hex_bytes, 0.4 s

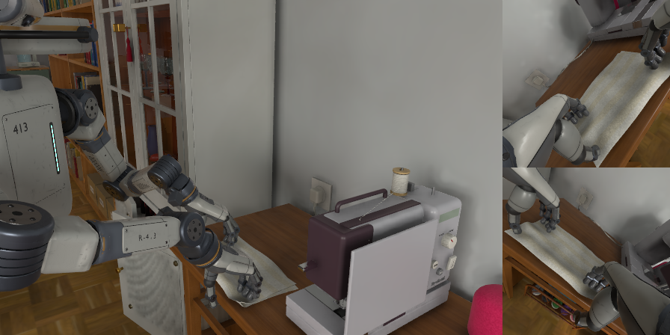R -44 496 691, -2 100 8, 80 -3 60, 52, tips 15 13 124, 21 80 126, 4 80 125, -13 81 122, -27 83 110. L -89 497 887, 1 100 1, -98 1 -21, 59, tips 14 -10 124, 21 -81 125, 4 -87 125, -13 -79 122, -28 -82 109. Camera 512, 0 32 95, 100 0 0

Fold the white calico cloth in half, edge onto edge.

80875A7148008008004E98027B08007FF84480080187A8048008588007FF84A8018027E36E97F57FC81A6A080080080080080080080080080080180C8007FF80C800
